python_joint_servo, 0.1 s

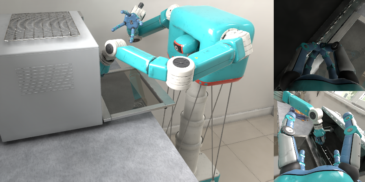R joints 36 46 -18 143 51 -50 133, 395 -82 334, 55 83 -7, 79 -54 -29, 126, tips 0 -73 123, 72 0 123, 0 72 123, -72 0 123. L joints 75 35 -62 83 -109 57 -33, 596 25 150, 42 -48 -77, -20 -88 44, 3, tips 0 8 121, 4 0 118, 0 -8 121, -6 0 120. Torso joints 505. Camera 752 1063 672, -30 -81 -50, -94 33 3
right.servo_j([0.634, 0.797, -0.310, 2.501, 0.896, -0.867, 2.322])
right.gripper.move(0.126)
right.move_thumb(0.000, -0.073, 0.123)
right.move_index(0.072, 0.000, 0.123)
right.move_middle(0.000, 0.072, 0.123)
right.move_ring(-0.072, 0.000, 0.123)
left.servo_j([1.310, 0.606, -1.081, 1.450, -1.895, 0.990, -0.568])
left.gripper.move(0.003)
left.move_thumb(0.000, 0.008, 0.121)
left.move_index(0.004, 0.000, 0.118)
left.move_middle(0.000, -0.008, 0.121)
left.move_ring(-0.006, 0.000, 0.120)
torso.move(0.505)

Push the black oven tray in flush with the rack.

right.servo_j([0.635, 0.797, -0.310, 2.499, 0.897, -0.866, 2.321])
left.servo_j([1.309, 0.604, -1.081, 1.445, -1.896, 0.987, -0.570])
left.gripper.move(0.011)
left.move_thumb(0.000, 0.013, 0.123)
left.move_index(0.012, 0.000, 0.123)
left.move_middle(0.000, -0.012, 0.123)
left.move_ring(-0.013, 0.000, 0.123)
